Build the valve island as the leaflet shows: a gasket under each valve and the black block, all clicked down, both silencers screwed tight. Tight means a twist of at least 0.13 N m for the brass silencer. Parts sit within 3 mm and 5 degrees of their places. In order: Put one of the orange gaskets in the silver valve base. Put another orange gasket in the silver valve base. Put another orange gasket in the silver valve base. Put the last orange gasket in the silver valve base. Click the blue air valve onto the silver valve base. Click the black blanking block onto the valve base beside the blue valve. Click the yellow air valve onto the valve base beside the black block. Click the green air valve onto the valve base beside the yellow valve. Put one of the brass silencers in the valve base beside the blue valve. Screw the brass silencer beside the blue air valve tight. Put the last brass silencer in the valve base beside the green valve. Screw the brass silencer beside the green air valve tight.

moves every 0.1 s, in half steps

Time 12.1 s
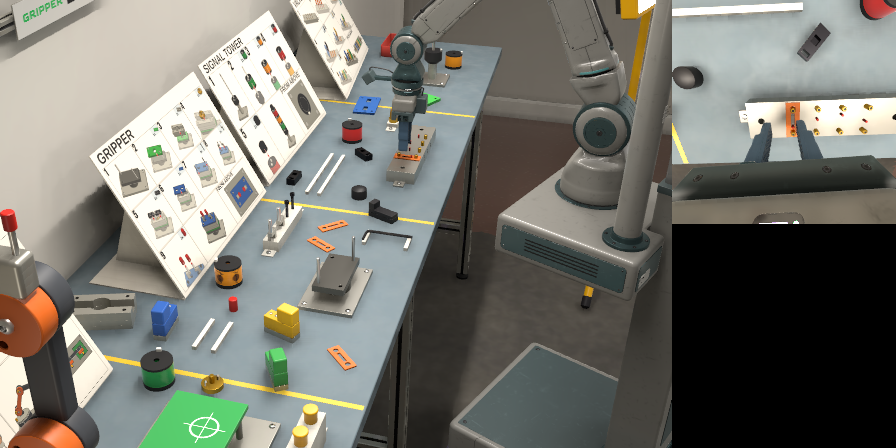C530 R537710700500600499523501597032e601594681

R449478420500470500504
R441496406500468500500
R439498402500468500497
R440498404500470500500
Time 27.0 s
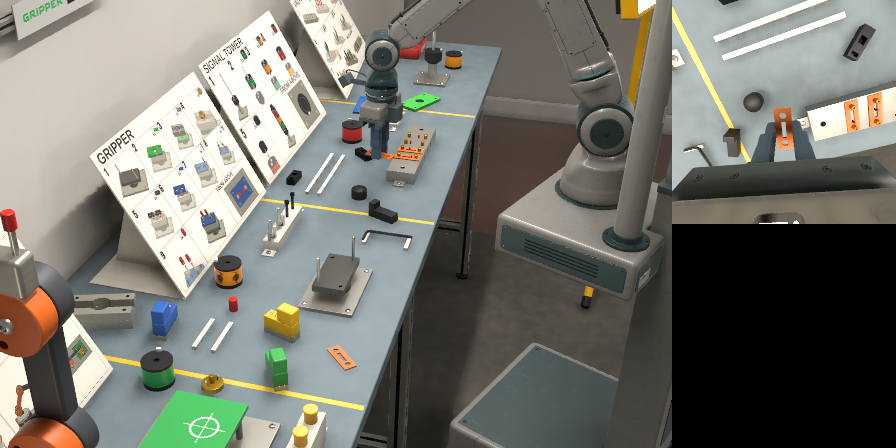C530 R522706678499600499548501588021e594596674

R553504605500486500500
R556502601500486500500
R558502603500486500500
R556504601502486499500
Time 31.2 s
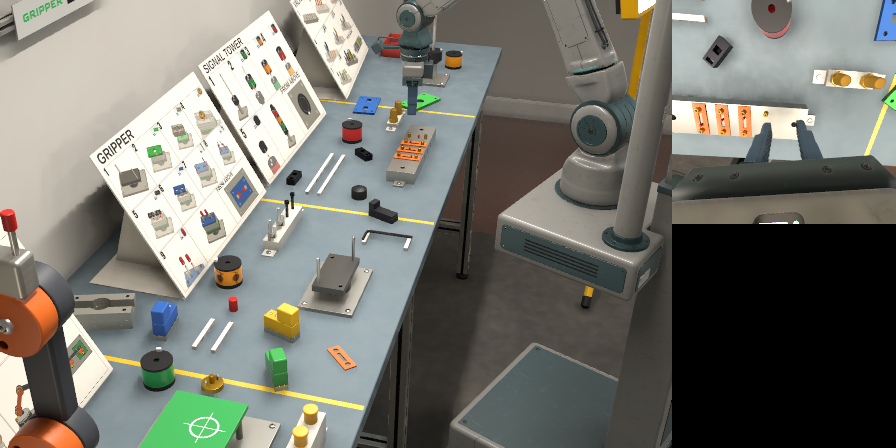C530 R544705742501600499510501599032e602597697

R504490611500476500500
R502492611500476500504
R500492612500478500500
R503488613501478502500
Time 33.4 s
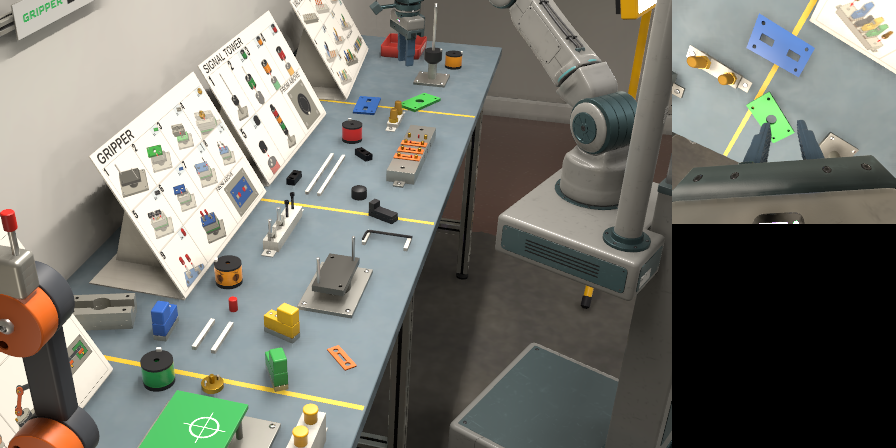C530 R543699805501600499463501593034e595629734

R497500499 B502500527
B502500533
R499500498 B503500539
B503500546
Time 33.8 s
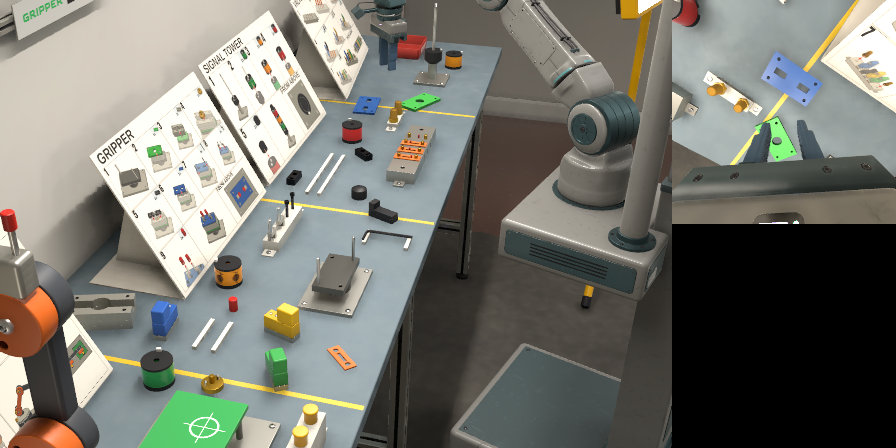C530 R530699795501600499455501589034e588629729

B504500552
R500500498 B504500557
B505500561
B505500566
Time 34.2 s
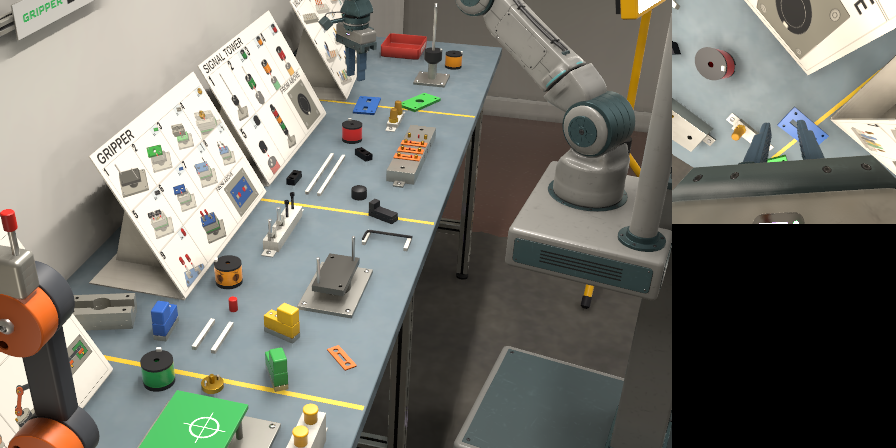C530 R508699775501600499442501581034e575629720

R500498498 B505500572
B505500576
B505501580
B506501583
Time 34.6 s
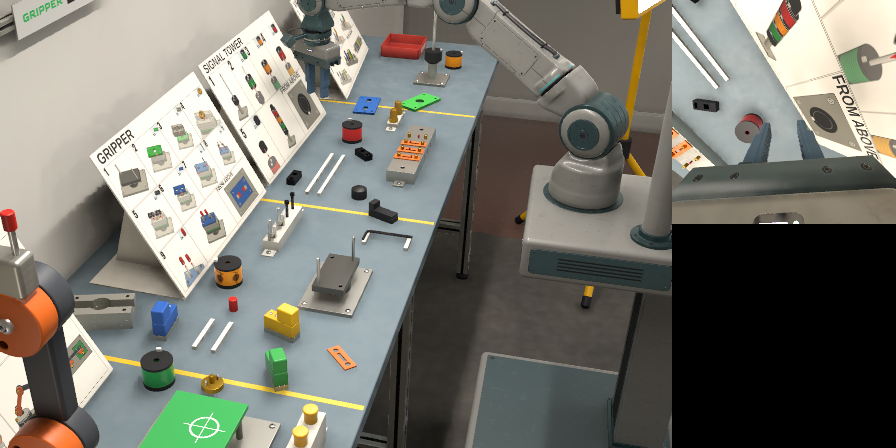C530 R484699744501600500426501567034e562628704

R500500500 B506501586
B506501588
B506501589
R500500500 B507501591
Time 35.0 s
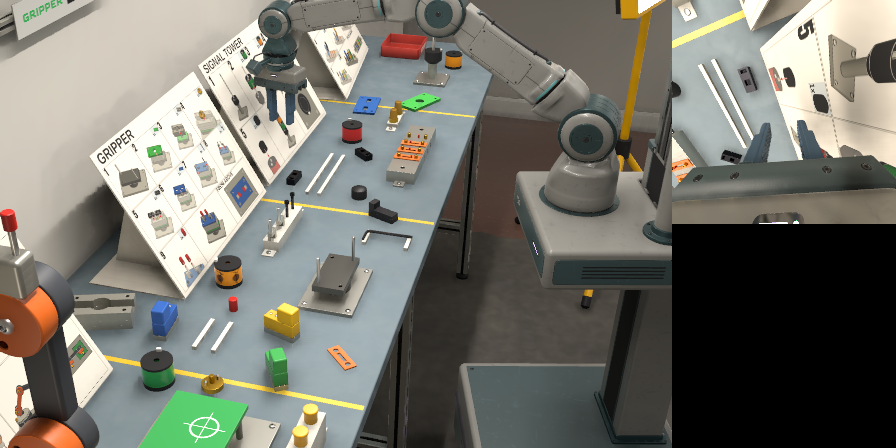C530 R465699703501600500412501547034e551628683

B507501591
B507501592
B506501591
B506501591
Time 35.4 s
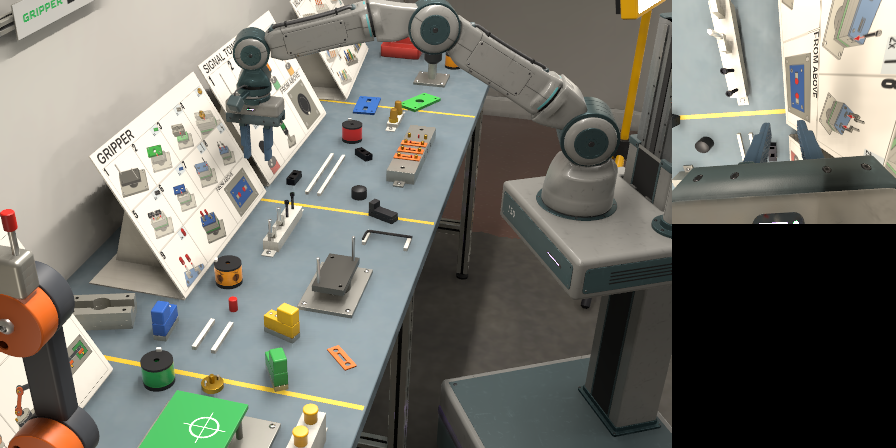C530 R457699656501600500403501523034e544629658

B506501589
B506501587
B506501584
B506501581
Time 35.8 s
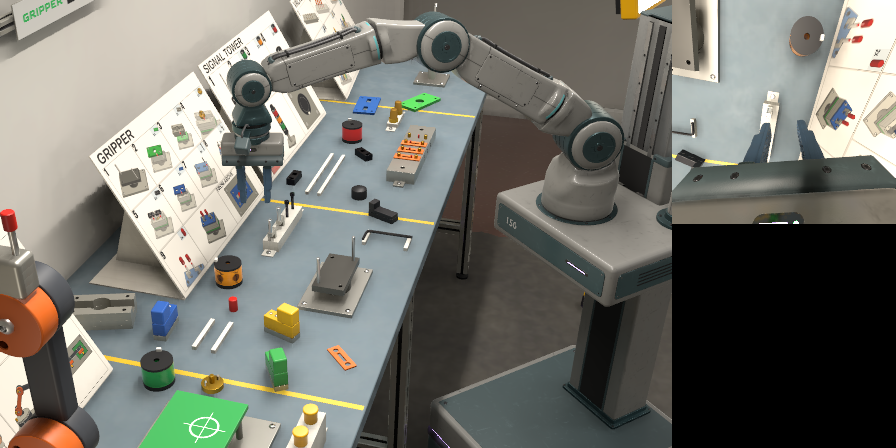C530 R460699615501600501400501501034e545629634

B505501578
B505501574
B505501570
B505501565
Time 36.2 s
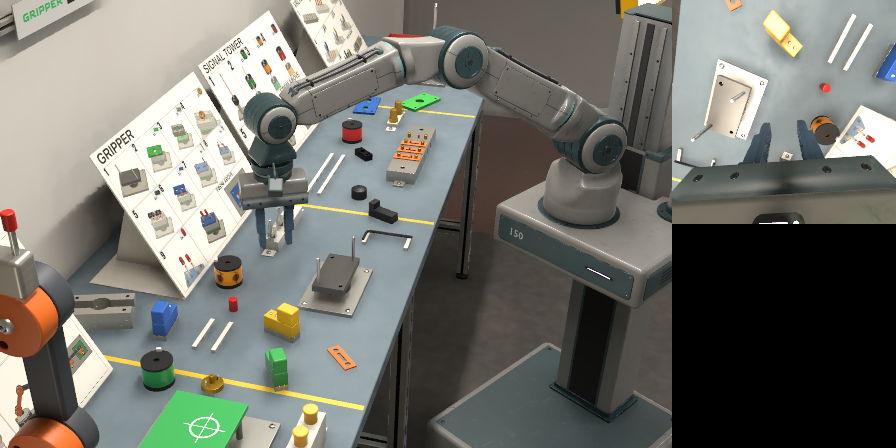C530 R471699576501600501402501479034e550629614

B504501560
B503501554
R499500503 B503501549
B503501543
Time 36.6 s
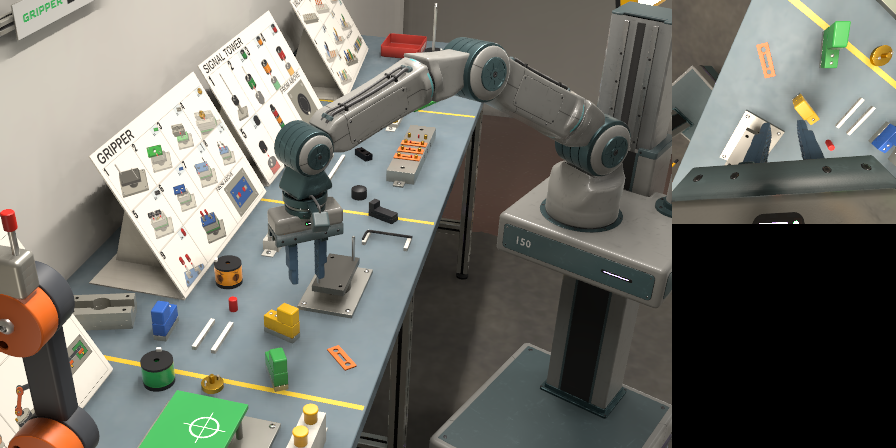C530 R487699546501600501408501462034e557629600

B503501537
B502501530
B501501524
R498498502 B501501518
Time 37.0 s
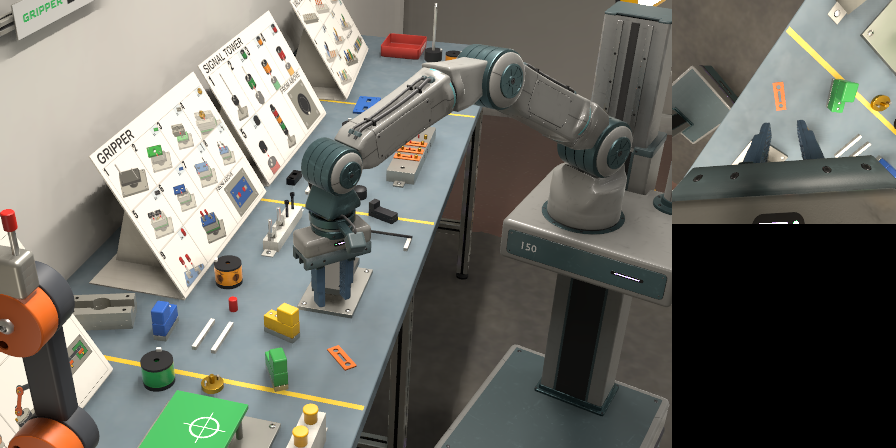C530 R497699533501600501412501453034e561629592

B501501511
R498500502
hold
hold
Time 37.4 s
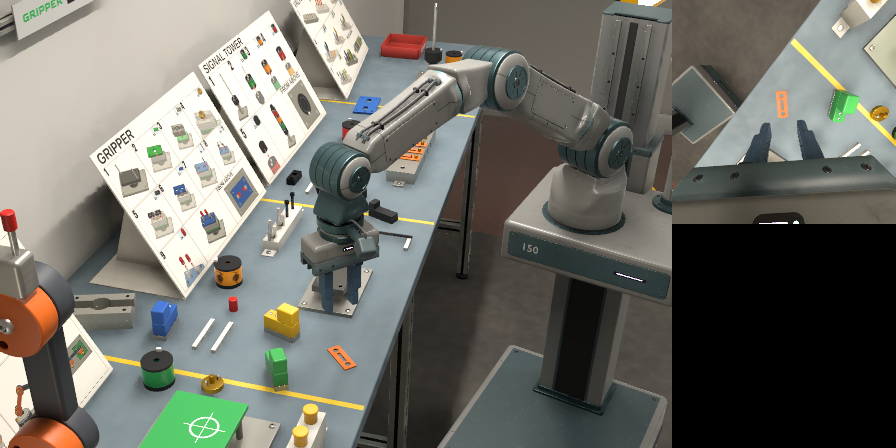C530 R499699530501600501413501452034e562628591

hold
R500504500 B500500500
R502524502
R504550501
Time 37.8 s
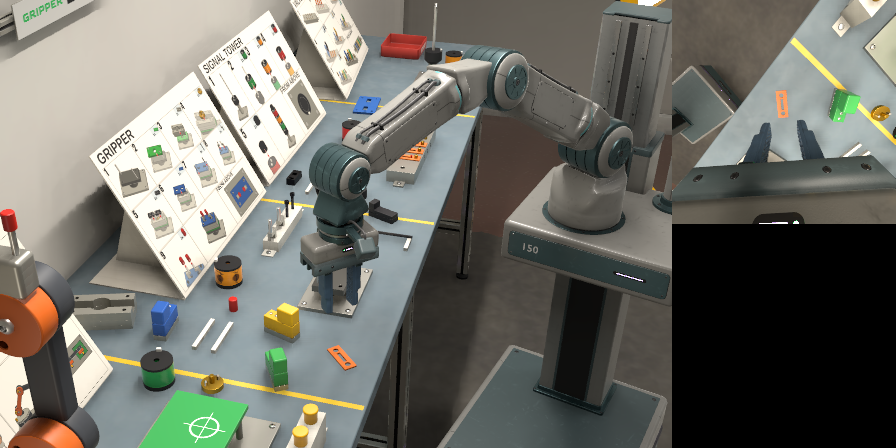C530 R499701530501600501413501452034e562629591

R504574501
R504586501
R502582500498500500500
R502570500
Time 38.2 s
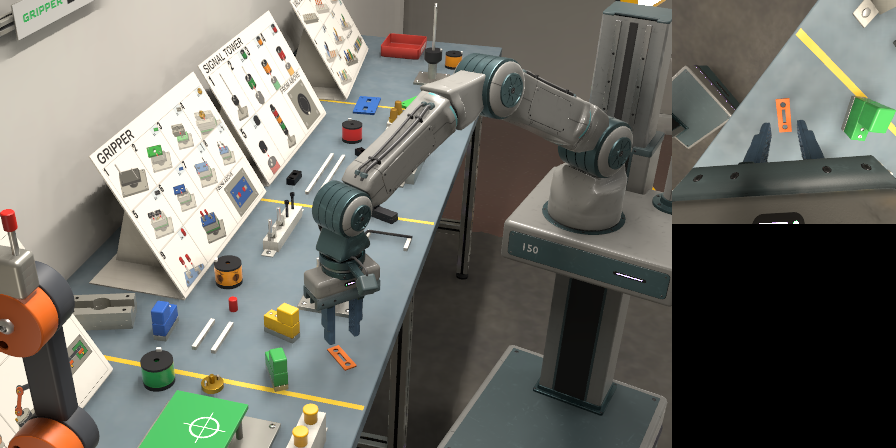C530 R500717530501600501412501452034e560632590

R500552500
R498536500
R498522502
R498512502
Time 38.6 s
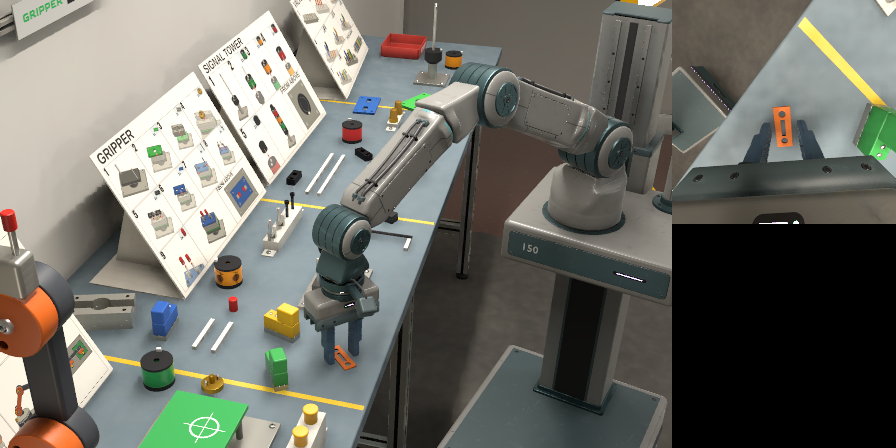C530 R500725530501600500412501452034e559635589

R500504500
hold
hold
R500502500500500500466
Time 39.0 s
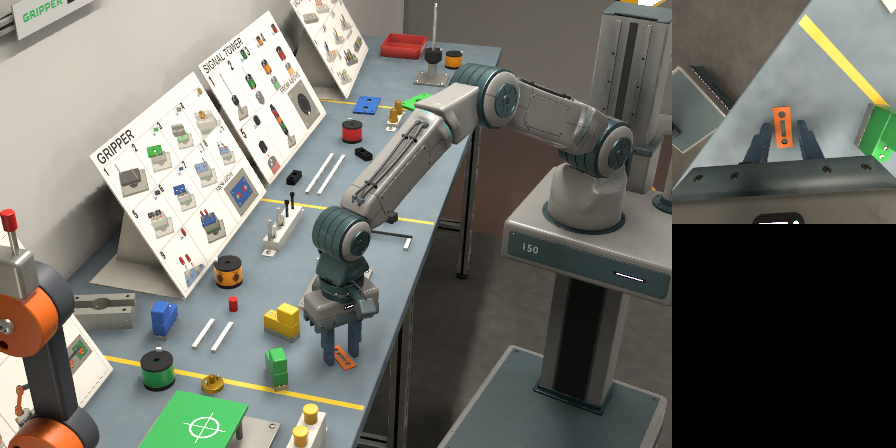C530 R500726531501600500413501452030e559635589

hold
hold
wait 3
R500478500
R502448498500502500500
